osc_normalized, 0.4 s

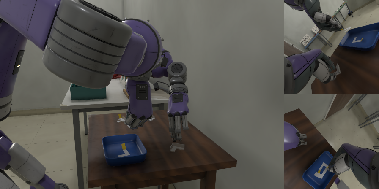R 356 -131 104, -25 53 -81, 9 -82 -56, 0, tips 14 41 124, 17 50 125, 6 45 63, -10 44 55. L 508 -97 39, 9 -15 -98, 41 91 -10, 12, tips 15 -33 124, 24 -60 125, 7 -60 125, -10 -40 66. Base. Camera 256 -712 331, 21 95 -23, 98 -22 0

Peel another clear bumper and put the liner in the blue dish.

[-0.177, 0.015, -0.159, 0.009, -0.068, 0.222, 1.00, 0.000, 0.000, 0.000, 0.000, 0.000, 0.000, 0.000, 0.000, 0.000, 0.000, 0.000, 0.000, 0.019, -0.024, 0.007, 0.139, -0.092, -0.218, 0.74, 0.000, 0.000, 0.000, 0.000, 0.000, 0.000, 0.000, 0.000, 0.000, 0.000, 0.000, 0.000, 0.000, 0.000, 0.000]
